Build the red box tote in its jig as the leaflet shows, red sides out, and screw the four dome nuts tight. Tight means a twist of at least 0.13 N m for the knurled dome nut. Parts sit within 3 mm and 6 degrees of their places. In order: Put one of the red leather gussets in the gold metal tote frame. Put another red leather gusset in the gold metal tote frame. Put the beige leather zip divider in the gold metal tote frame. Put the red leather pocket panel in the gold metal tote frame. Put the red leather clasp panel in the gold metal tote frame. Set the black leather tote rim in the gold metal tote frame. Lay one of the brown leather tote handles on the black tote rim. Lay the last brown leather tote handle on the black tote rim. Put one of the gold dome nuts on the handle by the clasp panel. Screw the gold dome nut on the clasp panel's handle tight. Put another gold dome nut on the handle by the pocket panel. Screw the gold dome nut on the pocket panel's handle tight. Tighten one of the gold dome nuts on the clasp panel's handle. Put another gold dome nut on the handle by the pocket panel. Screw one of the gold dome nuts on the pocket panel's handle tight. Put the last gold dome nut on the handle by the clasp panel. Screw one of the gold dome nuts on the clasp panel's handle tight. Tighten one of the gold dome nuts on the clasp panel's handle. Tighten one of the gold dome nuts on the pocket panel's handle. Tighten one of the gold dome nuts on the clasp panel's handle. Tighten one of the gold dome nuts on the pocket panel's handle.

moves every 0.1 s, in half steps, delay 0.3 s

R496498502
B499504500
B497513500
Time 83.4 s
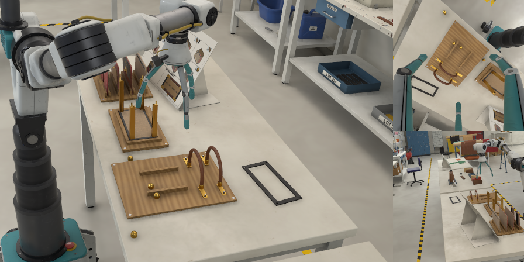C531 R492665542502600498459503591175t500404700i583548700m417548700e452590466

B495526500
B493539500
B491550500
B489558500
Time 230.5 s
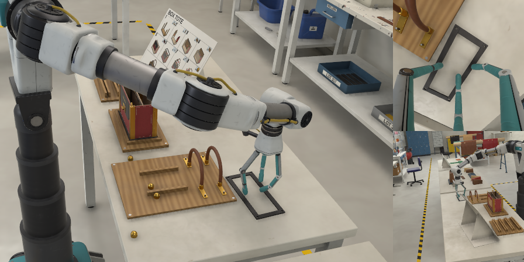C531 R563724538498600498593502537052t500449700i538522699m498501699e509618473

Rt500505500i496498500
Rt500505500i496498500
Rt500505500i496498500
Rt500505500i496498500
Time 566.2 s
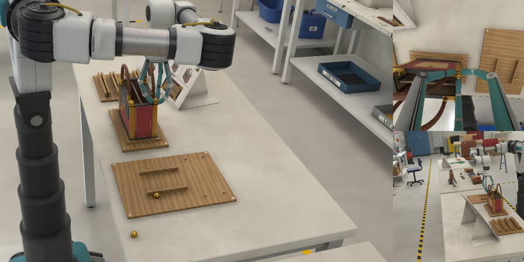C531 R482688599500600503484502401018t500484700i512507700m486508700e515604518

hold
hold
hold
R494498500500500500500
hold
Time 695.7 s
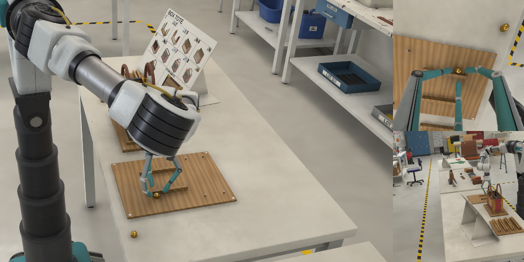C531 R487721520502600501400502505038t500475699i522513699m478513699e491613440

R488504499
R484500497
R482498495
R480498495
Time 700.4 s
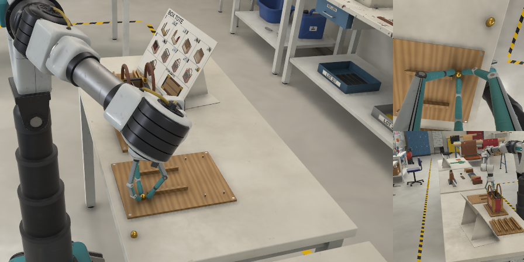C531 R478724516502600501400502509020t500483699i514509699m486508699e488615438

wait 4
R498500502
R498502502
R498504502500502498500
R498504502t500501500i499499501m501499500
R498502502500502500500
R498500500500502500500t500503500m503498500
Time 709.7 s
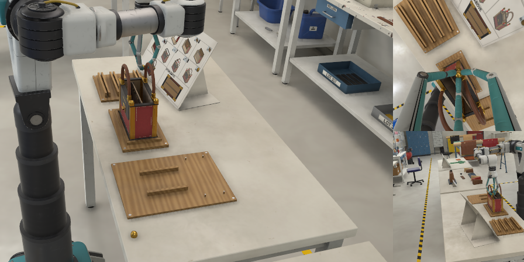C531 R465680646498600502574503433012t500487698i512506699m490506698e498602561

hold
hold
hold
hold
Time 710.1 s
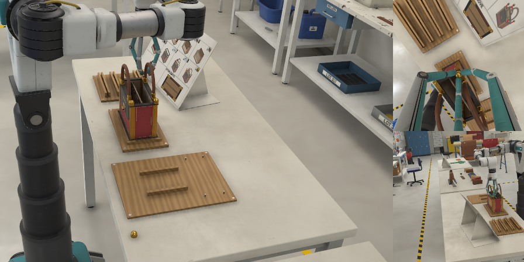C531 R465684646498600502574503433012t500487698i512506699m490506698e498604561

Ri487491494m509494497
R496502500
hold
R498504500
R498504502
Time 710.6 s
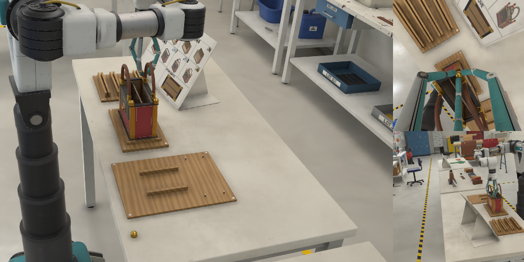C531 R465685646498600502574503433012t500487698i512507699m490506698e498604561

R498506502
R498506500
R496506500
R496506500
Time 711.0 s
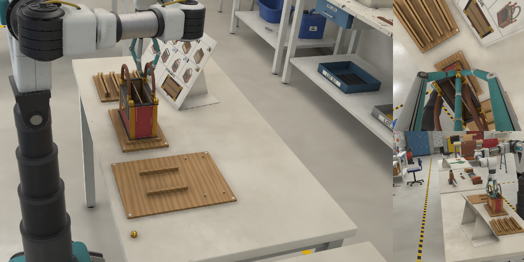C531 R465686646498600502574503433012t500487698i511507698m489505699e498604561

R496506500
hold
hold
R498500500500542500500i487489494m511495496
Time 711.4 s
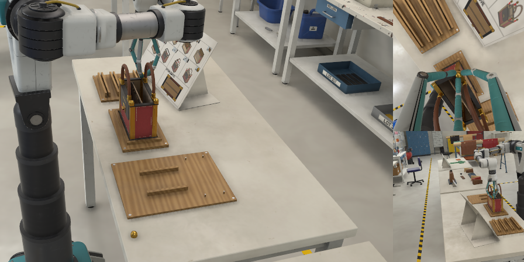C531 R465687646498600502574503433012t500487698i511507698m490505699e498605561

R498500500500582500500t501510497m512495496
R498500500500618500500i486489494
R498500500500628500500m511493496
R498500500500632500500
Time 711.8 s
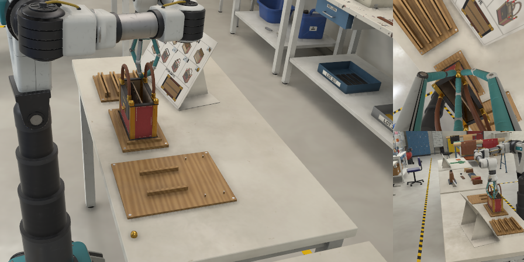C531 R465687646498600502568503427012t500487698i512506698m490506699e498605561

R498500500500626500500
R498500500500592500500
R500500500500552500500
hold
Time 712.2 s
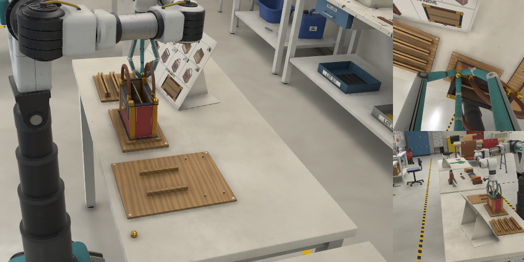C531 R466687644499600503504503400012t500487699i512505698m490505699e498606561

hold
hold
hold
Rt500505498i493496497m505497498
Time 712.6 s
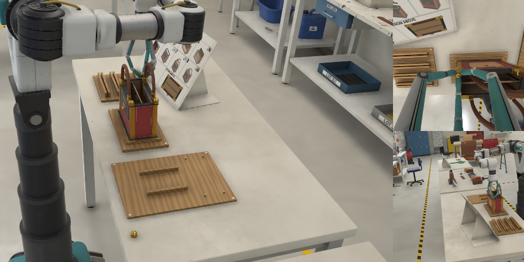C531 R467687643500600503473503404012t500487699i512505698m490505699e498606561

R498500500500502500500t500499500i500500501m501500500
Ri501500500m499500500
R498502500500496500500t500499500i502501500m499501500
R498500500500458500500t500498500i502501499m498501500
R498500500500418498500t500497500i502501500m498501500
R498498500500386498500t500495500i503502500m495503500
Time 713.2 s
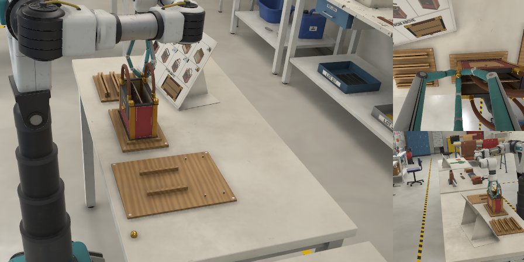C531 R467687643500600503472503404015t500485699i513506699m489506699e498606561

R496498500500372498500t500497500i503503501m495503500
R496498500500366500500
R496498502498372500500t500499501i502502501
R498498502500406500500m499501500
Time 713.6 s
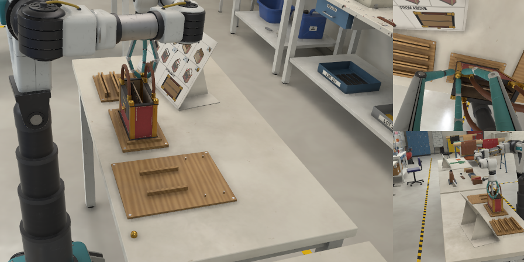C531 R467688644499600503506503400021t500481699i515508699m486507699e498606561

hold
R498498500500480500500
hold
hold
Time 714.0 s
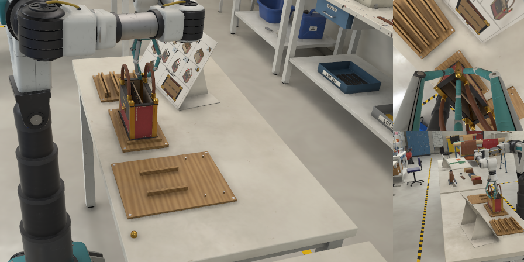C531 R465687646498600502568503427028t500479700i518510700m482510699e498605561

hold
Rt500506500i495497500m504498501
R496500500500502500500
Rt500506500m504498500
R496498500500508500500t500502500i499500500
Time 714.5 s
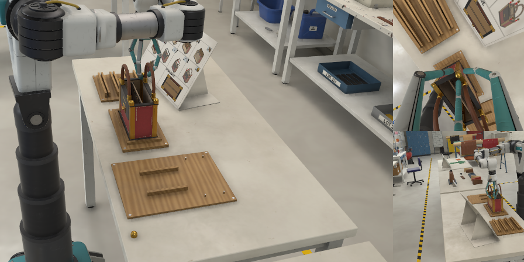C531 R465687646498600501575503433029t500479700i518510700m482510699e498605561

R496498500500542500500t500506498i494496498m507496498
R496498500500582500500t500510497i488493496m512493496
R496498500500614500500t500506498i492496497m507496498
R498498500500626500500t500505498i491497497
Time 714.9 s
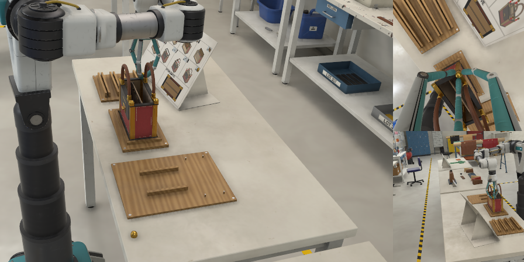C531 R465688646497600501574503432018t500485700i513508700m486508700e498605561

R498498500500630500500t500506498i489496497m506496498
R498498500500624500500t500508498i487496496m507495497
R498498500500592500500i488496496m508495497
hold
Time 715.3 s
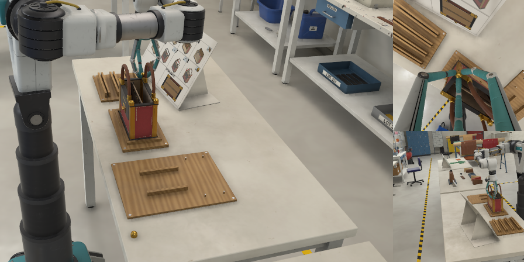C531 R466687645498600503530503405014t500487699i513506699m490507699e498606561

Rt500508497
hold
Rt500507497i490497496m507496497
Rt500508497i488496495m509495496
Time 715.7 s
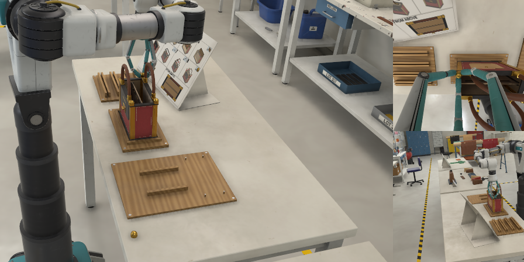C531 R467688644500600503475503403013t500487699i512506699m489506699e498606561

Rt500504499i494498498m505498498
R496498498500502500500t500500501i500500501m501500500
Rt500499500i501500500m499501500
Rt500499500i501501500m498501500
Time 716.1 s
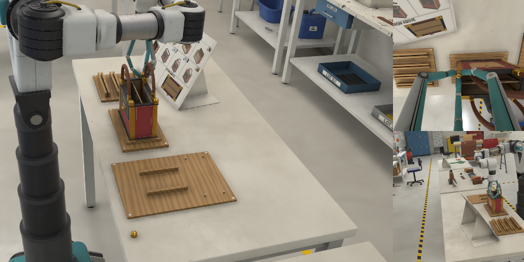C531 R467688643500600503473503404013t500487699i512506699m489506699e498606561

R498498500500478498500t500498499i501502499m498501500
R498498500500436498500t500498500i502502500m497501500
R498498500500396498500t500495500i504502500m496502500
R498498500500372500500i503502500m496503500
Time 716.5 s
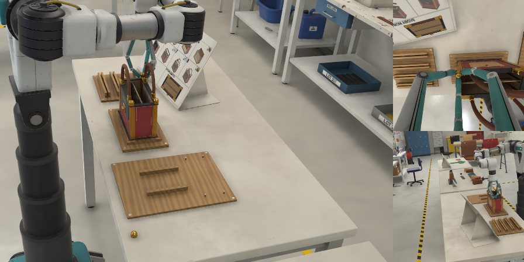C531 R467688643500600503472503404017t500485700i514507699m488507699e498606561

R498498500500364500500m497502501
R498498500500362500500
R496498500500384500500t500505500i496498500m503498500
R496500500500426500500m504498500
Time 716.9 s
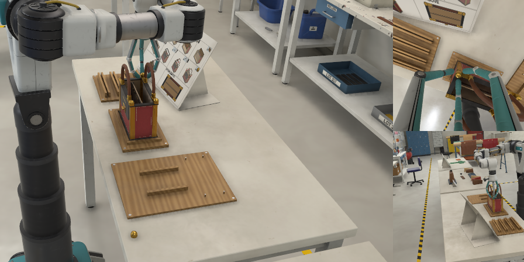C531 R466687645499600503526503404026t500480699i517509699m483509699e498606561

Rt500505500m505498500
Rt500504500i496498500m504498500
R498498500500522500500t500503499i497498499m503498499
R498498500500564500500t500506498i492495497m507496497
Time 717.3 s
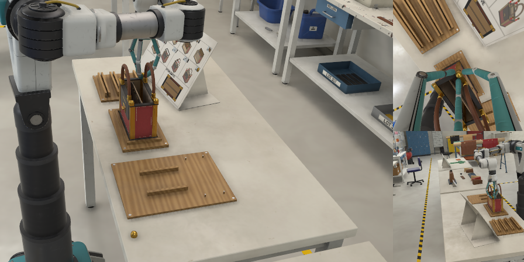C531 R464687646497600502575503434020t500484699i514508699m486508699e498605561

R498498500500604500500t500507497i490494496m508495496
R498498500500626500500t500505498i492496497m506496497
R498498500500634500500t500506498i490496497
R498498500500636500500i490495496m506495497
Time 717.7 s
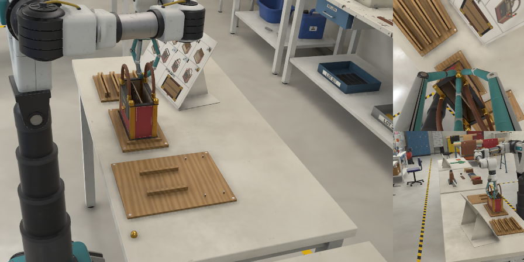C531 R465688646497600502564503423014t500487699i513507699m490507698e498605561

R498498500498614500500t500508497i488495496m508495497
R498498500498574500500t500510496i488494495m510494496
Rt500509497i490495496m508495497
Rt500507498i492495497m507496498
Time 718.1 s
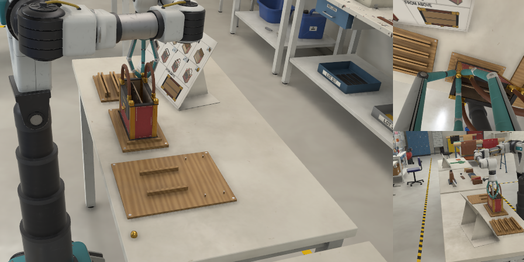C531 R466688644499600503496503400013t500487699i512507699m490506698e498606561

Rt500506498m506496498
hold
Rt500505498i494497498m505497498
Rt500502499i498499499m502499499
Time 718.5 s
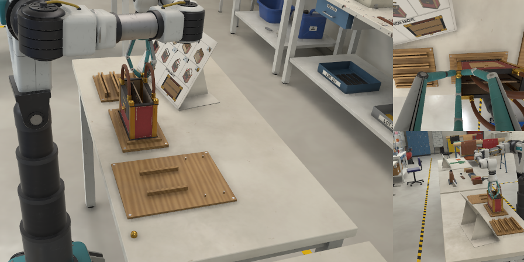C531 R467688643500600503473502404013t500487698i512507698m489506698e498606561

R498498498500502500500t500499500i501500500m500501500
Rt500499500i501501500m499501500
R498498500500496500500t500498500i501501500m498501500
R498498500500458498500t500498500i502502500m498501500
R498498500500416498500t500497500m497502500
R496498500500382500500i502501500m497502500
R496498500500366500500t500498501i502501501m497502501
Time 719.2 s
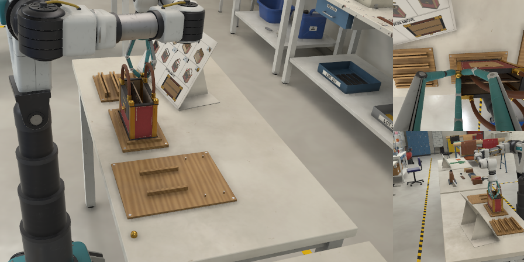C531 R467688643500600503474502404017t500484699i513508699m488507698e498606561

R496498500500362500500t500498501m497502501
R498498500500368500500t500501501i499499501m501500501
R498498500500404500500t500505500i496497500m504498500
Ri495497500
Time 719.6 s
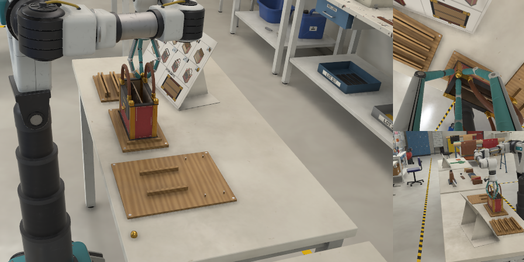C531 R466688645499600502535502406024t500481699i516509699m484509699e498605561

Rt500505500i496498500m504497500
R496498500500502500500t500503499i495497498m504498499
R496498500500542500500t500507497i490494496m508495497
R496498500500584500500
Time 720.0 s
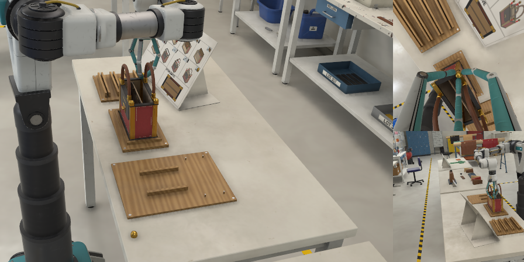C531 R465688646498600501576502435017t500485699i513507700m487507699e498605561

R496498500500618500500t500507498i490494496m508495497
R496498500500632500500t500507498i489494496
R498498500500636500500
R498498500500630500500t500509497i487494495m508494496
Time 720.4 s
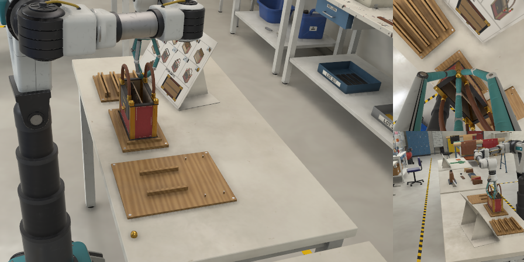C531 R465688645498600502557503418014t500487699i512507699m490507699e498605561

R498498500500596500500t500510496i485493494m510493495
Rt500511496m511492495
Rt500509497i488494495m509494496
Rt500507498i491494496m507496497
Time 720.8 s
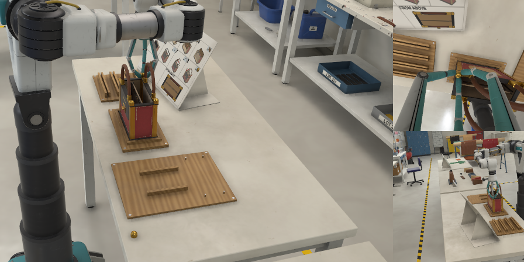C531 R467688644499600503488503401013t500486699i512506699m490506698e498606561

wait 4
R498496498
hold
hold
Rt500505498i494495497m506497498
R498496498500502500500t500502499i498498499m502499499
Rt500499500i500501500m499500500
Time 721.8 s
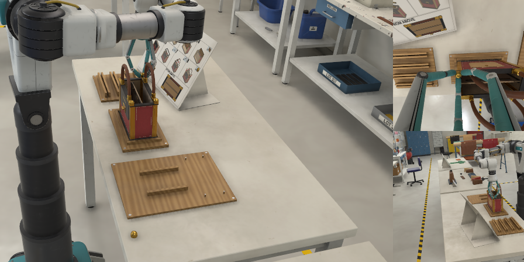C531 R467688643500600503473503404013t500486699i511507699m489505698e498606561

R498498498500496498500t500499500i501501500m499501500
R498498500500458498500t500499500i502501500m499501500
R498498500500416498500t500498500i502501500m498502500
R498498500500382500500t500497500i503502500m497502500
R498498500500366500500i503502500m497502500
R498498500500362500500i503502500m497502500
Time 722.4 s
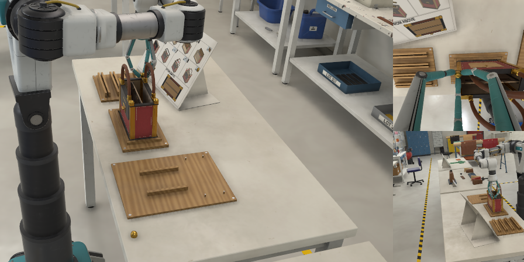C531 R467687643500600503477503403017t500484699i512507699m488506698e498605561

R496498500500368500500t500502501i498499501m501500501
R496498500500404500500t500504501m503499501
Rt500504500i497498500m503499501
Rt500505500i496498500m504498500
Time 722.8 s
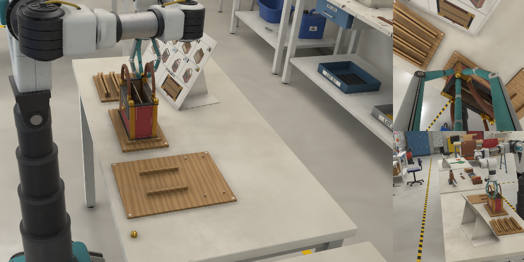C531 R466687645498600502544503410024t500481699i516510699m484508699e498605561

R498498500500502500500t500505498i494496498m505497498
R498498500500542500500t500508497i489493496m510494496
R498498500500584500500t500505498i493495497m505497498
R498498500500618500500t500506498i491495497m505497498
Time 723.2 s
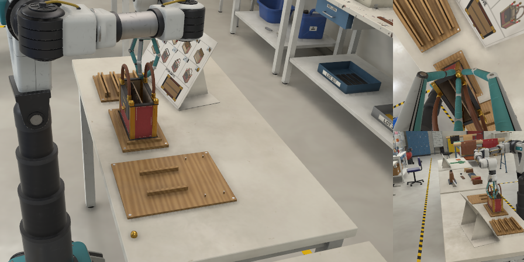C531 R465687646498600501577503436017t500485700i513508700m487507700e498604561

R496498500500632500500t500507497i489495496m507495497
R496498500500636500500t500508497i488495496
R496498500500630500500t500507498i491496497m506496498
R498498500500596500500t500502500i497499499m502499499
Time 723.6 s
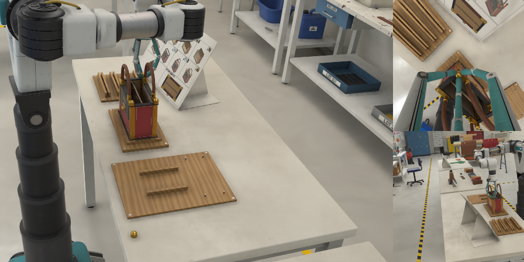C531 R466687645498600502550503413014t500486699i513506699m490506699e498605561

R498498500500556500500t500499500i501500500m499500500
Rt500499500i502501500m499501500
R498498498500500500500t500498500i502501500m498501500
R498498500500458500500t500498500i502502500m498501500
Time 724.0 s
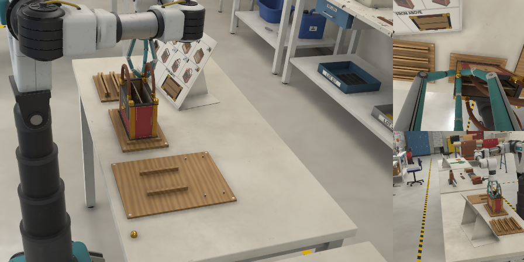C531 R467687643500600503482503402014t500486699i512506699m490506699e498605561

R498498500500416500500t500496500i503502500m497502500
R498498500500382498500i503502500m497502500
R496498500500366498500m497502500
R496498500500362498500i501501500m497501500
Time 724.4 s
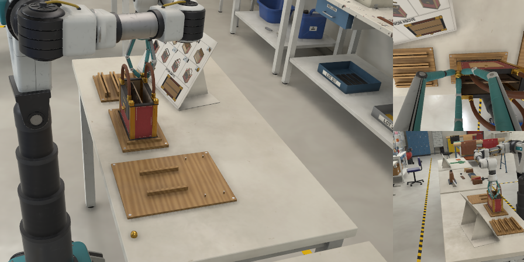C531 R467687643500600503477503403019t500483699i515507699m487508699e498605561

R496498500500368500500t500502501i497499500m501499501
R498498500500404500500t500504501i495498500m503498501
R498498500500446500500t500504500
Rt500505500i496498500m504497500
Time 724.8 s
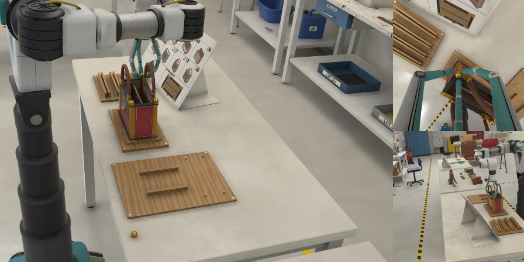C531 R466687645499600502544503410026t500480699i517509699m484510699e498605561

R498498500500502500500t500505498i495497498m505497498
R496498500500542500500t500508497i490494496m510494496
R496498500500586500500t500508497i489493496m509495496
R496498500500618500500
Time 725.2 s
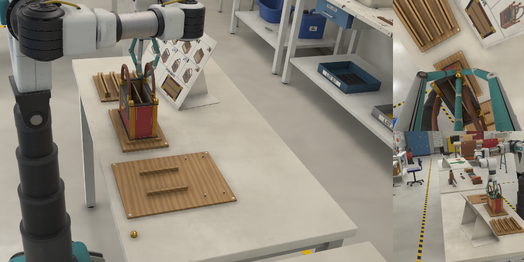C531 R465687646498600502577503436018t500485700i513508700m487508700e498604561

R498498500500632500500i489495496m506495497
R498498500500636500500
R498498500500630500500t500506498i492496497m504496498
R498498500500596500500t500502499i498498499m502499499
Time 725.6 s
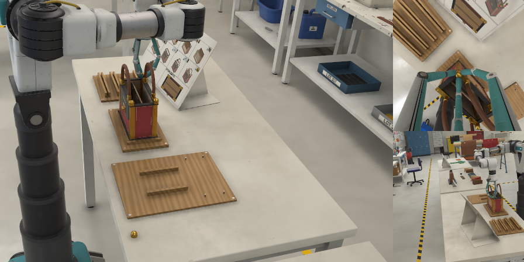C531 R465687645498600502550503413013t500487699i512506699m491506698e498605561

R498498500500554500500t500499500i501500500m500501500
R498498500500522500500t500499500i502501500m500501500
R498498500500500500500t500498500i502501500m499501500
R498498500500460500500t500498500i502502500m498501500
